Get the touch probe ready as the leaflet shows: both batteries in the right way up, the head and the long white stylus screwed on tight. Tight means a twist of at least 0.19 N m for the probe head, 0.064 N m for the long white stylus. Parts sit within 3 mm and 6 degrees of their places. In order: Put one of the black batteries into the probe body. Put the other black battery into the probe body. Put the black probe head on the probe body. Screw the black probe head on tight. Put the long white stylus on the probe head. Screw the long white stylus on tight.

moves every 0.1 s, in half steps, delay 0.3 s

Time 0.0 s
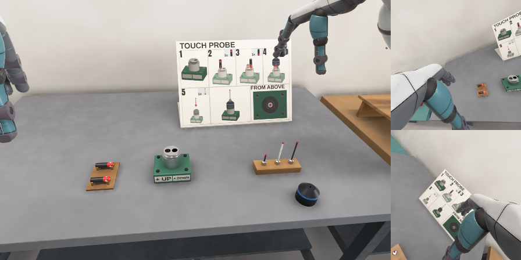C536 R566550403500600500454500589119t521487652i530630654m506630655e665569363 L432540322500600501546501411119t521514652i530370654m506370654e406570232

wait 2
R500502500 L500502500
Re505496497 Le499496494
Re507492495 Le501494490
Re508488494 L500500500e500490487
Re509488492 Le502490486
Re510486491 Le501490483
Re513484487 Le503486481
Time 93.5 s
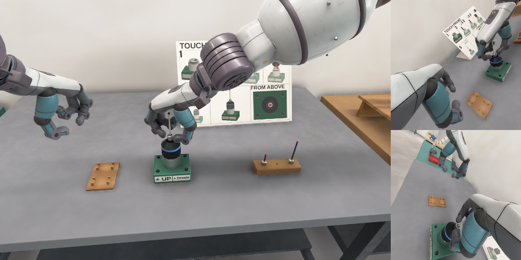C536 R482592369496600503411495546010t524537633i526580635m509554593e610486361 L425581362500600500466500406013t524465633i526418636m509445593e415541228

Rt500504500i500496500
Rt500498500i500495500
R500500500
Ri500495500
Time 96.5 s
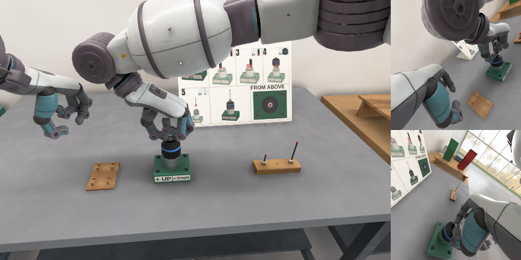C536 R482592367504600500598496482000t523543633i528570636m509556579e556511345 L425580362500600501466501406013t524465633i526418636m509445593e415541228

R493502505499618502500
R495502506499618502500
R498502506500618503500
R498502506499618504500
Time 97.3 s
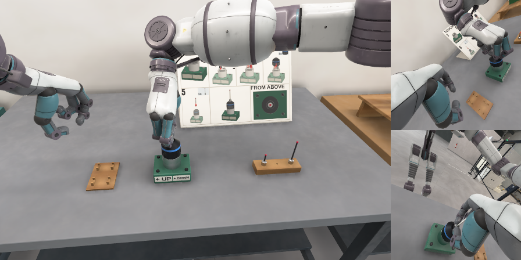C536 R481592368500600497475497403000t524542633i528570636m509556579e585521359 L425580362500600500466500406013t524465633i526418636m509445593e415541228

R502500501499566504500
R502500501499546504500
R500500500500524503500
R500500500t505517491
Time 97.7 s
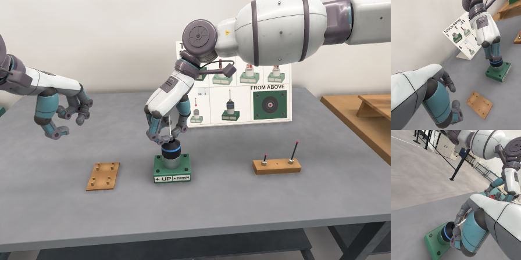C536 R481592369498600498417497444000t524542633i528570636m509556579e608515364 L425580362500600500466500406013t524465633i526418636m509445593e415541228

hold
hold
Rt501509496i501491495
R500500500500498500500t499500500i500499500
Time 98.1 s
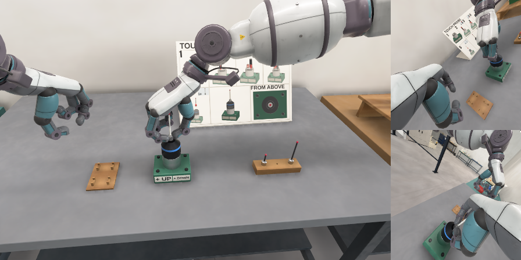C536 R481592369496600499407495463000t524542633i528570636m509556579e614510364 L425581362500600500466500406013t524465633i526418636m509445593e415541228

R500500500500496500500i500501500
R500502500500492500500t499499500
R499502502498478499500i500501500
R497502500498460499500t500499500i500501500
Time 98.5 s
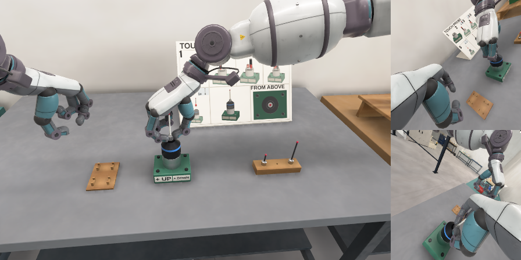C536 R481592369495600499407495463001t524542633i528570636m509556579e614510364 L425581362500600500466500406013t524465633i526418636m509445593e415541228

R496502499500440500500t500495500i500505499m500500501
R497502497501422498500t501492501i499509499m500499506
R497500497501404498500t500495500i498508499m500498509
R497498495500390497500t500499500i498503500m500498509
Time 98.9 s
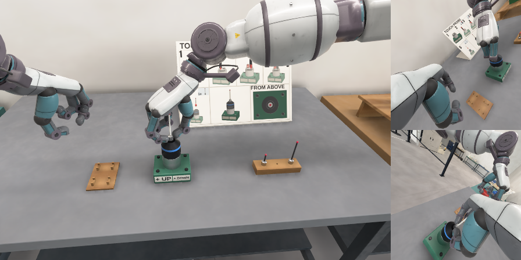C536 R481592369496600498414495449004t524540633i528572636m509556579e611515364 L425580362500600500466500406013t524465633i526418636m509445593e415541228

R495500493500384497500t500503500m500500507
R495498493500382497500t500503500m500501505
R498500493501382496500
R501498493504384495500
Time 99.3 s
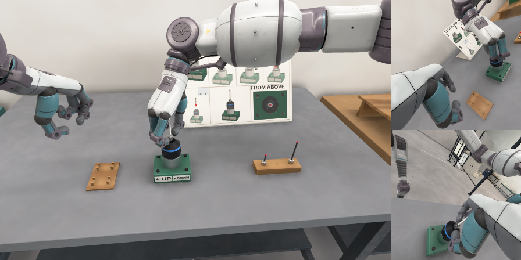C536 R481592369497600496461495408013t524534633i526581635m509553587e592522361 L425580362500600500466500406013t524465633i526418636m509445593e415541228

R502498494504384495500m500500501
R503496497505382497500e427458460
R503498497505382497500e452448473
R504496498505384497500e481448489
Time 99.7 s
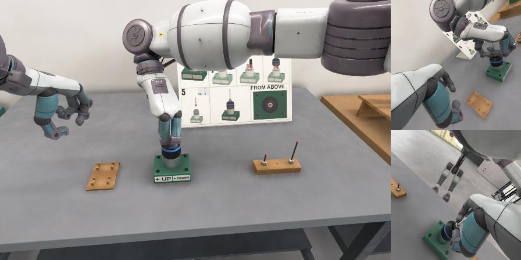C536 R481593367499600494541495409010t524537633i526580635m509554592e565522350 L425581362500600500466500406013t524465633i526418636m509445593e415541228

R504500498504384495500e498438499
R504498501504384498500e513422506
R505498504503382500500e529418512
R506494505503384500500e547422518
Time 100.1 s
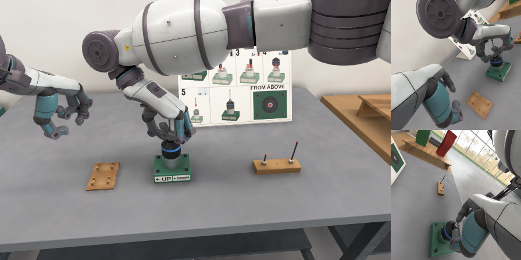C536 R482592367503600497595496468009t524537633i526580635m509554593e556514345 L425580362500600500466500406013t524465633i526418636m509445593e415541228

R507502501501384498500e562444528
R506502502502384501500e577454536
R502496507502384501500e588452535
R501494506500384503500e604466537
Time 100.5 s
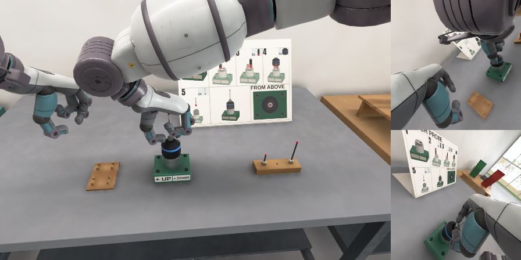C536 R483592367504600501588496548009t524537633i526580635m509554593e561498347 L425580362500600501466501406013t524465633i526418636m509445593e415540228

R500498503500384503500
R502502504499384504500
R502502504497382503500
R499500504497384503500e613490524
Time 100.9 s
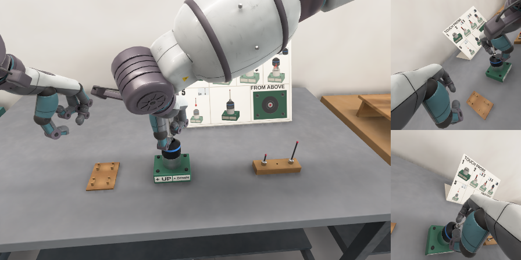C536 R483592368503600504525495597009t524537633i526580635m509554593e578490354 L425580362500600500466500406013t524465633i526418636m509445593e415541228

R497498503499398504500e594490516
R499498502499414504500e566490508
R499496502497436503500e543484502
R499498502496456505500e521488499
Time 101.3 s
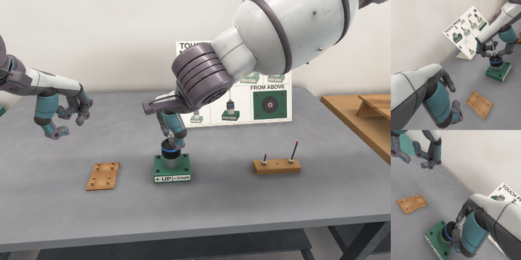C536 R483592369500600505446496584009t524537633i526580635m509554593e600487360 L425580362500600500466500406013t524465633i526418636m509445593e415541228

R497500500497476503500e511490499
Re504500501
hold
hold
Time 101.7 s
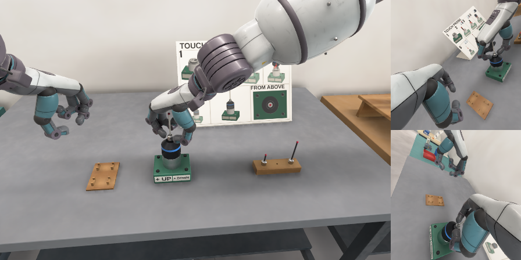C536 R482592369497600504413496550009t524538633i526580635m509554593e608483360 L425580362500600501466501406013t524465633i526418636m509445593e415540228

R500498500499500502500t500501500i500498500
Rt500504500i501495500
hold
Rt500504500i501495500
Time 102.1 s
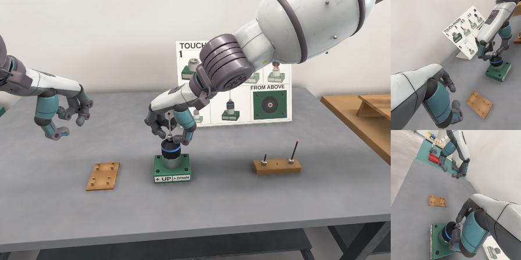C536 R482592369496600503411495546009t524538633i526580635m509554593e608483360 L425581362500600500466500406013t524465633i526418636m509445593e415542228

Rt500498500i500495500
Ri500495500
Ri500495500
Rt500504498i500497498
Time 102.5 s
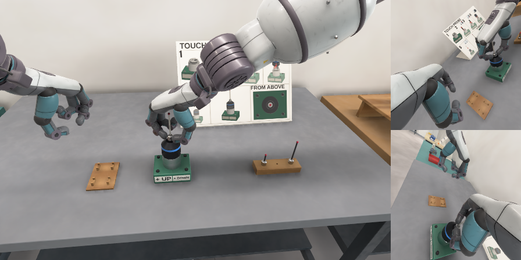C536 R482592369496600502411495546004t524541633i527575635m509554593e609484360 L425581362500600500466500406013t524465633i526418636m509445593e415541228

R502500501t501509497i501494496m500500496
Rt501513495i502491494
R500498500500504500500i502490494m500500496
R500498500500518500500t501508497i502492496m500500496
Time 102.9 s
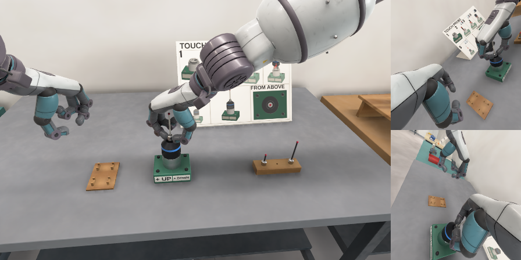C536 R482592369496600502411495546003t524539633i527571636m509554593e609484360 L425581362500600500466500406013t524465633i526418636m509445593e415541228

R503498500500538500500m500500496
R503498500500560500500m500500496
R503500497500578500500t501510496i501490495m500500496e451512496
R503500497501596498500t501512495i501488494m500500496e422506487
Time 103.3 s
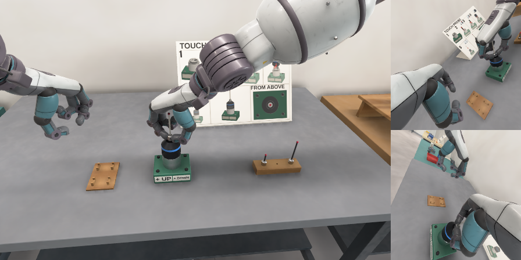C536 R482592369496600503414495550000t524542633i527570635m509554588e609484361 L425581362500600500466500406013t524465633i526418636m509445593e415541228

R501498496501610498500t502514494i502487493m500500496e397508480
R501498496501616498500t502515493i503485492e386514475
R501502493500618497500t503518491i504484490m500501498e384526471
R499500494501618496500t503518490i504483489m500501498
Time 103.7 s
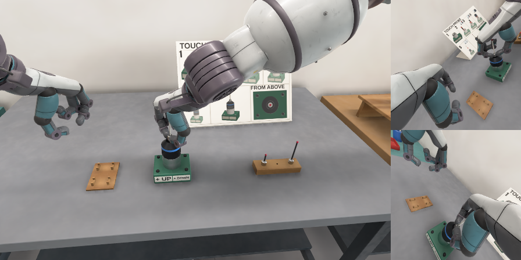C536 R483592369497600503450496587000t524542633i527570635m509555582e601488360 L425581362500600500466500406013t524465633i526418636m509445593e415541228

R498498493501616496500
R498500493500616497500i504483489
R495500493500616497500
R495500493498616496500e418538461
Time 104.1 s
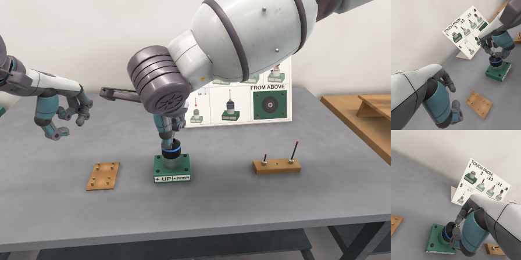C536 R483592368500600504530496595000t524542633i527570636m509555579e579493355 L425580363500600501466501406013t524465633i526418636m509445593e415540228

R494500495498616499500e430532462
R493500496500616500500e451554475
R493500496499616502500
R493500499497616500500
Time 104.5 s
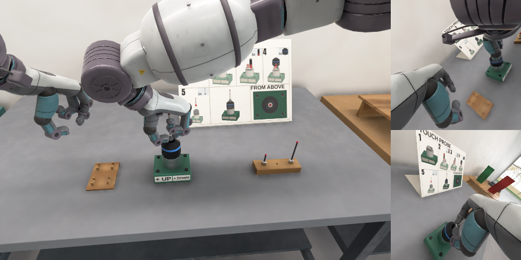C536 R483592367504600502590496543000t525542633i527570635m509555578e562503349 L425581363500600500466500406013t524465633i526418636m509445593e415541228

R492500501497616500500e498538499
R492500501499616502500e523524514
R493500502500616503500
R495500503500618503500
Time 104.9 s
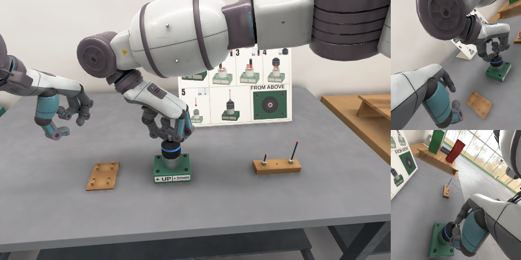C536 R482592367504600498593496462000t525543633i527570636m509555578e556514345 L425581363500600500466500406013t524465633i526418636m509445593e415541228

R496500505499618502500
R496500505497616503500
R498500506499616504500
R498500506501618506500
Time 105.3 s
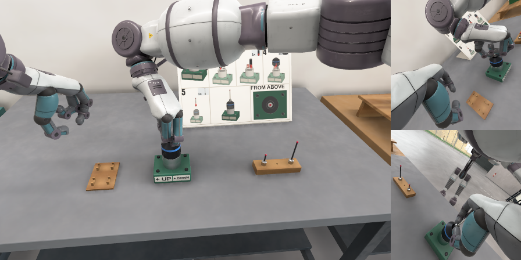C536 R481592367502600497535496407000t525542633i527570635m509555578e565518350 L425580362500600500466500406013t524465633i526418636m509445593e415541228

R501498506501616506500
R502498504499604504500
R502498501499588504500
R502498501499564504500
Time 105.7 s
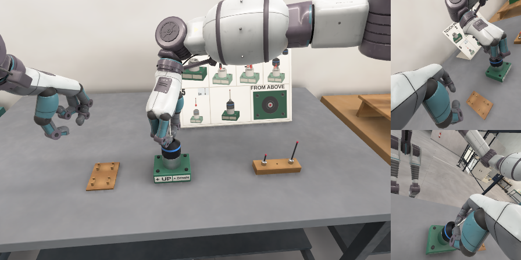C536 R481592368500600497455497411000t525542633i527570635m509555578e591518361 L425580362500600500466500406013t524465633i526418636m509445593e415541228

R500498500502544504500
R500498500500522503500
hold
Rt501516492i503484490
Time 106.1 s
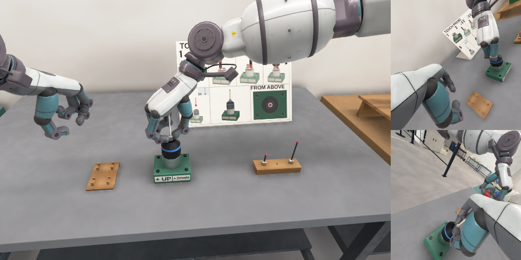C536 R481592369497600498411496454000t525542633i527570635m509555578e610510364 L425581362500600500466500406013t524465633i526418636m509445593e415541228

R500498500502500501500t501512495i503488493m500501499
Rt500508496i501491495
Rt501507497i499492496
hold
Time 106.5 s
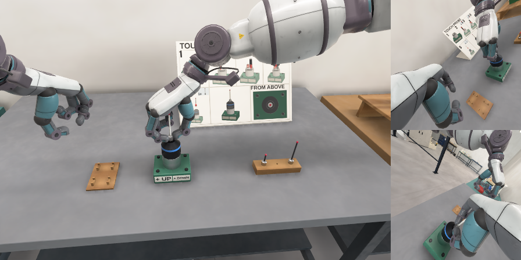C536 R481592369496600498407495463000t525542633i528570635m509555578e613507364 L425581362500600500466500406013t524465633i526418636m509445593e415541228

Rm500500501
hold
R499498504
Rt502510496i501491495
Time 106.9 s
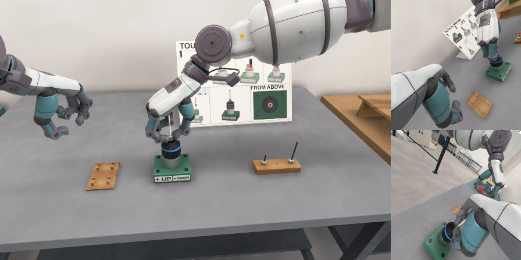C536 R481592369495600499407495463001t523542633i528570636m509556578e613507364 L425581362500600500466500406013t524465633i526418636m509445593e415541228

Rt502512494i501489493
Rt503514493i502487492
Rt503516492i503486491
Rt501508497i501492496
Rt499500500i498500500
R500498500501498498500t500499500i496501500
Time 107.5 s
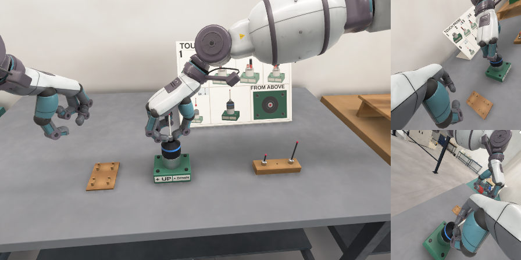C536 R481592369495600499407495463001t524542633i527570635m509556578e613507364 L425580362500600500466500406013t524465633i526418636m509445593e415541228

R500498503501494498500t500499500i499501500
R499500502498484499500t500499499
R499502502498470499500t500499499i500501499
R497502500500450500500t500495500i499505499m500500501
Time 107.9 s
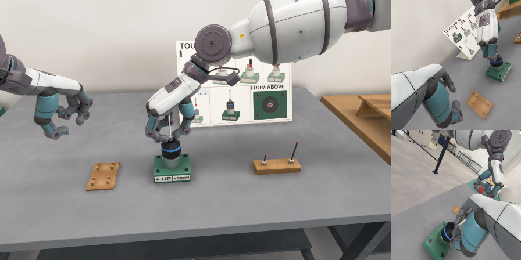C536 R481592369495600499407495463003t524541633i528571636m509556578e613507364 L425580362500600500466500406013t524465633i526418636m509445593e415541228

R498500499500430500500t500495500i498509499m500499506
R498502496498412499500t500497500m500498509
R497502495500396497500t501500500i499503500m500498509
R495500493500388497500m500499508
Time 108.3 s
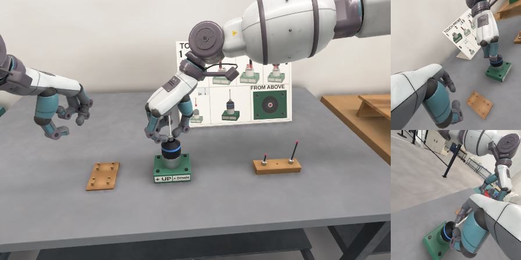C536 R481592369496600498417495444006t524539632i527574636m509556579e609513364 L425581362500600500466500406013t524465633i526418636m509445593e415541228

R495500493501384496500
R498500493501384496500i500499500m500500504
R499500494503382497500
R501498496504384495500
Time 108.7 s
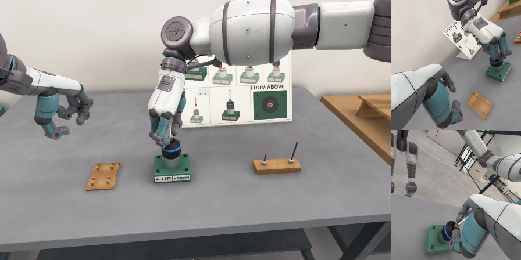C536 R481592369497600496472495404011t524536633i526580635m509554589e588520360 L425581362500600500466500406013t524465633i526418636m509445593e415541228

R502500494504384495500
R502500494504384495500e441464464
R504500498505382497500
R506496499505382497500
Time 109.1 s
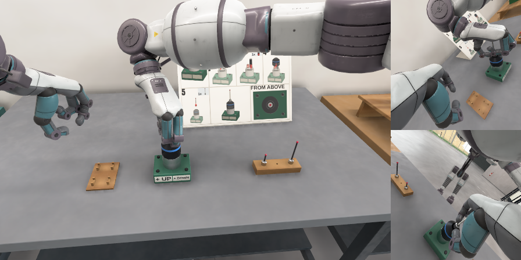C536 R481592368499600495551496414010t525536633i526580635m509554593e563520349 L425581362500600500466500406013t524465633i526418636m509445593e415541228

R506498499504384498500e504420501
R504498501504384498500e517404504
R506498502503384500500e532410511
R506500502503384500500e558438525
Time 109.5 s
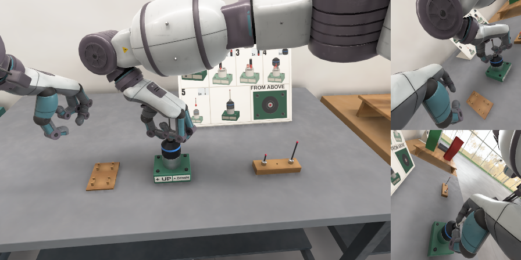C536 R482592367503600497598496479010t525536633i526580635m509554593e556512345 L425581362500600500466500406013t524465633i526418636m509445593e415541228

R506498505502384501500e572446532
R505498504502384501500e584452534
R503500505500384503500e606478544
R501496506500384503500e624502551
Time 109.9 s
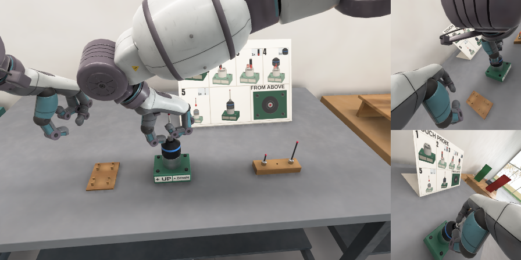C536 R483592367504600502582495557010t525536633i526579635m509554593e562496348 L425580362501600500466501406013t524465633i526418636m509445593e415541228

R502504504500384503500
R499500504499384504500
R498494506499384504500
R500498503497392503500e607492519
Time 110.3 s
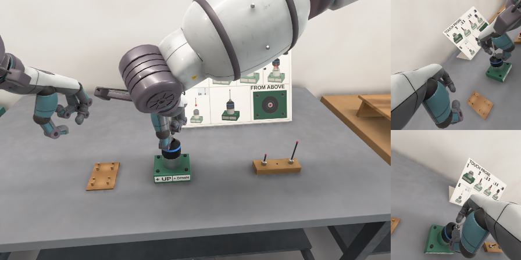C536 R483592368503600504514495599010t525536633i526579635m509554593e581491356 L425581362500600500466501406013t524465633i526418636m509445593e415541228

R499498502496404505500e582492511
R497498503496424505500e556488505
R499502502496446505500e533490501
R497498500496468505500
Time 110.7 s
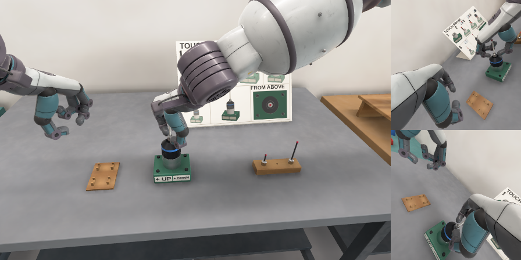C536 R483592369500600505439496579010t525536633i526579635m509554593e603489361 L425581362500600500466500406013t524465633i526418636m509445593e415541228

R497496503497486503500
hold
R500500500499500502500
hold
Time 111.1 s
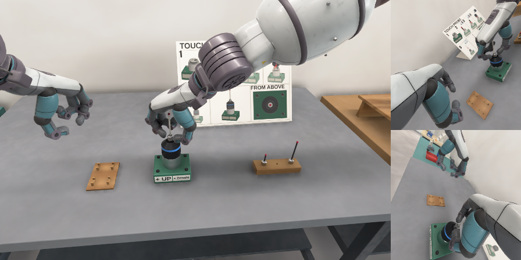C536 R482592369497600503412496548010t525536633i526579635m509554593e610486361 L425580363500600501466501406013t524465633i526418636m509445593e415541228

Rt499503500i500497500
Rt500504500i501495500
hold
Rt500503500i501495500
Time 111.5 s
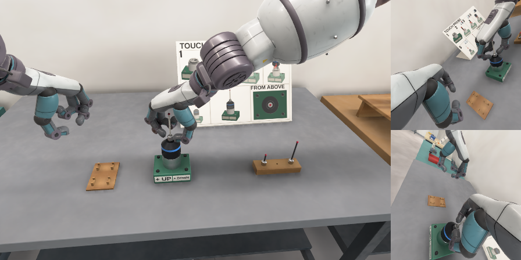C536 R482592370496600503411496546010t525536633i526579635m509554593e610486361 L425581362500600500466500406013t524465633i526418636m509445593e415541228

Rt500498500i500495500
Ri500495500
Ri500495500
Rt500504499i500497498m500500499
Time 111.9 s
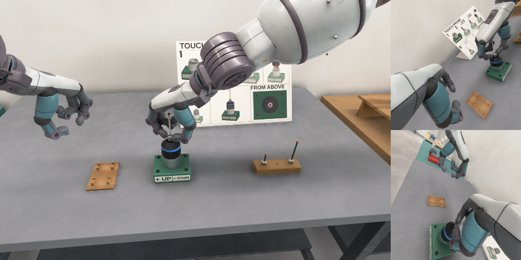C536 R482592369496600502411495546004t524540633i527574635m509554593e610486361 L425581362500600500466500406013t524465633i526418636m509445593e415541228

Rt501512496i502492495m500500497
Rt502518493i503486491m500499496
R501500498500510500500t502518492i503485491m500500496
R501500498500526500500t502518492i503483490m500500496
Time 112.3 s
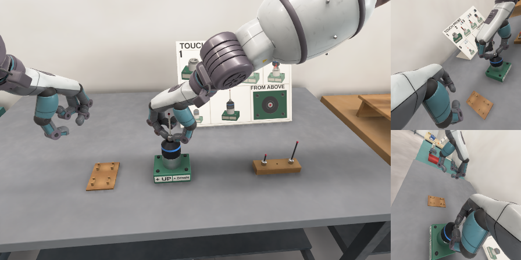C536 R482592370496600502411495546003t524538633i527570636m509554593e610486361 L425581362500600500466500406013t524465633i526418636m509445593e415541228

R501500498500548500500m500500496
R501500498500570500500m500500496e464516499
R503500497501590498500t504518491m500500496e435510493
R501502496501606498500e408508486
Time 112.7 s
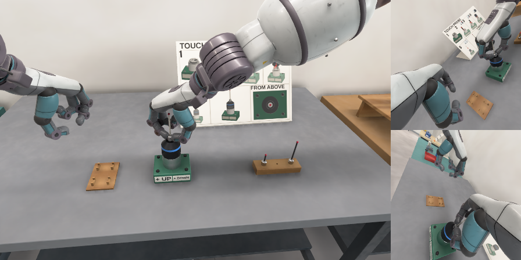C536 R483592369496600502415496553000t524542632i529570635m509554588e610487361 L425581362500600500466500406013t524465633i526418636m509445593e415541228

R499502494501614498500i502482489m500500496e387514479
R498500496501616498500e380520473
R498500496501618496500
R497500495501618496500m500501498
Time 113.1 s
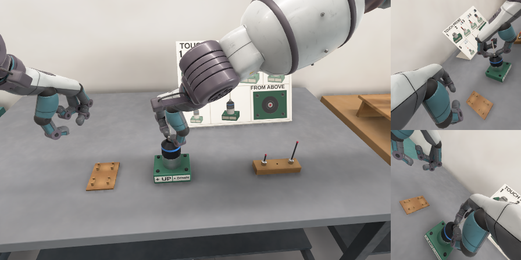C536 R483592369498600503460496591000t523542633i529570635m509554583e599490361 L425581362500600500466500406013t524465633i526418636m509445593e415541228

R497500495501618496500
R494502495500616497500e406552463
R494502498500616497500e411534457
R494502498500618497500e415516455
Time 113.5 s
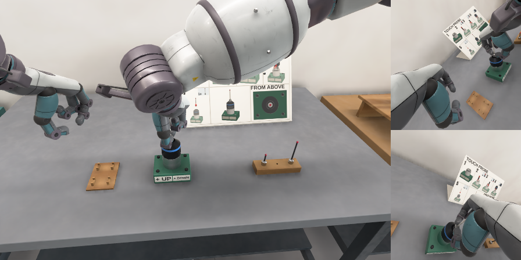C536 R484592368501600504540496592000t523542633i527570635m509554580e578496355 L425580362500600500466500406013t524465633i526418636m509445593e415541228

R491500498500618497500e433530462
R490500499498618499500e458566478
R490500502497616500500i504483490m500501500e477570486
R493502502497616500500e491556495
